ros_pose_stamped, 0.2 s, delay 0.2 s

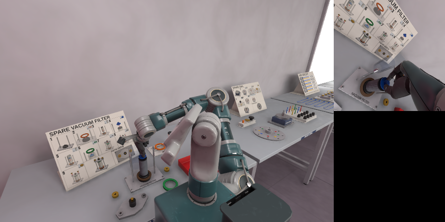R 463 10 157, -1 -16 -99, 100 1 -1, 2, tips 15 35 124, 16 61 126, 6 44 71, -10 40 63, -21 39 57. Base. Camera -204 253 657, 80 -47 -37, -51 -86 -2
pose: {position: {x: 0.4625, y: 0.0102, z: 0.1569}, orientation: {x: 0.703, y: 0.707, z: -0.060, w: 0.056}}
gripper: {position: 0.0020}
thumb: {thumb_x: 0.0153, thumb_y: 0.0354, thumb_z: 0.1239}
index: {index_x: 0.0157, index_y: 0.0610, index_z: 0.1255}
middle: {middle_x: 0.0064, middle_y: 0.0438, middle_z: 0.0713}
ring: {ring_x: -0.0096, ring_y: 0.0402, ring_z: 0.0628}
little: {little_x: -0.0207, little_y: 0.0391, little_z: 0.0568}
base: {forward: 0.0000, left: 0.0000, turn_left: 0.000}

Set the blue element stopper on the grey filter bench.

pose: {position: {x: 0.5022, y: 0.0332, z: 0.1819}, orientation: {x: 0.703, y: 0.707, z: -0.061, w: 0.057}}
gripper: {position: 0.0001}
thumb: {thumb_x: 0.0159, thumb_y: 0.0463, thumb_z: 0.1202}
index: {index_x: 0.0174, index_y: 0.0501, index_z: 0.1224}
middle: {middle_x: 0.0064, middle_y: 0.0439, middle_z: 0.0672}
ring: {ring_x: -0.0096, ring_y: 0.0403, ring_z: 0.0587}
little: {little_x: -0.0207, little_y: 0.0397, little_z: 0.0538}
base: {forward: 0.0002, left: -0.0001, turn_left: 0.000}
